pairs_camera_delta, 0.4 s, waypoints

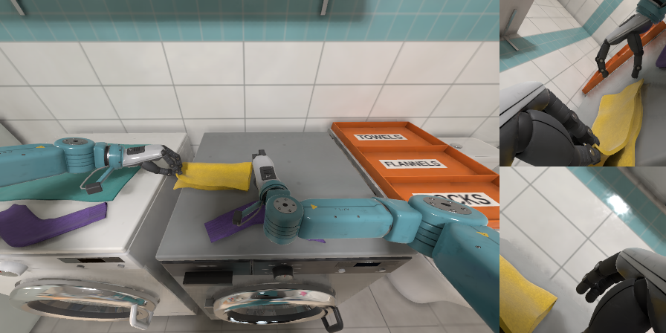R 25 18 513, -7 12 99, -7 -99 12, 57, tips 15 10 125, 21 83 125, 4 83 126. L -224 14 512, 48 51 72, -77 63 7, 0, tips 15 -38 125, 21 -50 126, 4 -49 125. Base. Head 0 40. Camera 393, 0 -76 -65

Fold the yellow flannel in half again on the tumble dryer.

R: position x=+0 y=+0 z=+0 rotation rx=+0.0 ry=-0.3 rz=-0.3 grip=+1 thumb thumb_x=+0 thumb_y=+0 thumb_z=+0 index index_x=+0 index_y=+0 index_z=+0 middle middle_x=+0 middle_y=+0 middle_z=+0 | L: position x=-9 y=+25 z=+9 rotation rx=+0.4 ry=-0.4 rz=-0.3 thumb thumb_x=+5 thumb_y=-35 thumb_z=-18 index index_x=-3 index_y=+25 index_z=-13 middle middle_x=+1 middle_y=+10 middle_z=-6 | base forward=+0 left=+0 turn_left=+0.0 | head pan=+0.1 tilt=+0.0
